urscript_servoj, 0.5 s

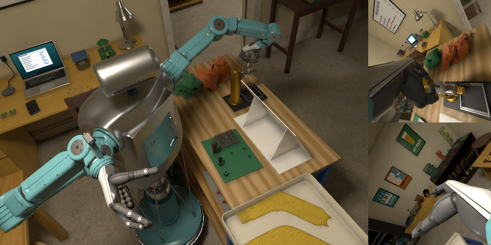R joints 32 103 24 137 -114 77 -12, 408 -357 642, 93 37 0, 35 -89 -29, 96, tips 15 -12 123, 21 106 124, 4 106 125. L joints -31 111 1 56 -67 109 -30, 244 670 261, -1 -12 -99, 100 9 -2, 9, tips 18 -30 106, 18 -63 108, 6 -45 63. Torso joints 372. Base. Camera 695 -556 1223, -42 54 -73, 85 51 -11
servoj([0.5527, 1.7973, 0.4132, 2.3977, -1.9983, 1.3362, -0.2043]) # right
rq_move(0) # right
set_thumb([0.015, -0.012, 0.123]) # right
set_index([0.021, 0.106, 0.124]) # right
set_middle([0.004, 0.106, 0.125]) # right
servoj([-0.5324, 1.9381, 0.0163, 0.9838, -1.1627, 1.8961, -0.5195]) # left
rq_move(232) # left
set_thumb([0.018, -0.030, 0.106]) # left
set_index([0.018, -0.063, 0.108]) # left
set_middle([0.006, -0.045, 0.063]) # left
set_torso([0.372])
set_base([0.000, 0.000, 0.0000])

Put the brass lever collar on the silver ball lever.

servoj([0.5507, 1.7997, 0.4138, 2.3985, -1.9983, 1.3351, -0.2016]) # right
servoj([-0.5877, 1.9732, -0.0401, 0.9685, -1.0773, 1.8362, -0.5590]) # left
rq_move(255) # left
set_thumb([0.018, -0.033, 0.105]) # left
set_index([0.019, -0.057, 0.105]) # left
set_base([0.000, 0.000, 0.0002])
